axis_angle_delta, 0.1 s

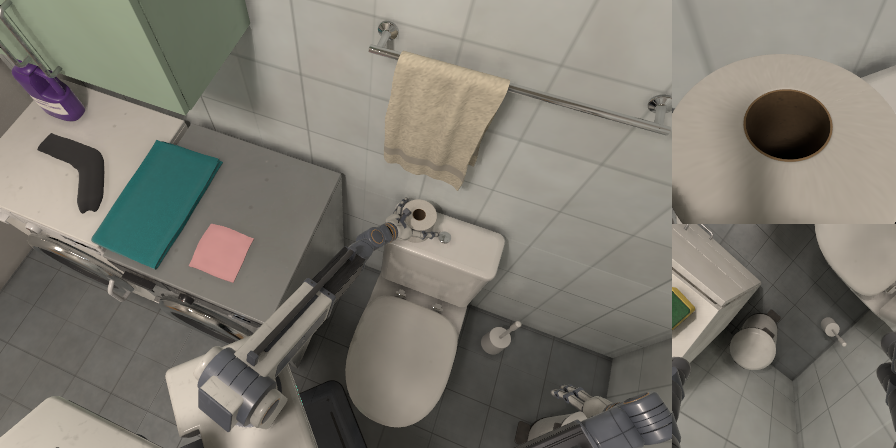R 683 -170 1146, 0 0 -100, 0 100 0, 126, tips 0 -75 146, 12 74 147, -12 74 147. L 691 506 859, 83 23 -50, 27 -96 0, 126, tips 0 75 145, 12 -74 147, -12 -74 147. Camera 221 -28 2214, 14 41 -90, 92 -38 -3

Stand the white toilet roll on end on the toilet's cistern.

right position: 0.0 0.0 0.0; rotation: 0.38 -0.92 -0.03 0.1
left position: -1.3 -0.3 1.9; rotation: 0.68 -0.02 -0.73 0.7; thumb: 0.0 0.1 0.0; index: 0.0 0.1 0.0; middle: 0.0 0.0 0.0
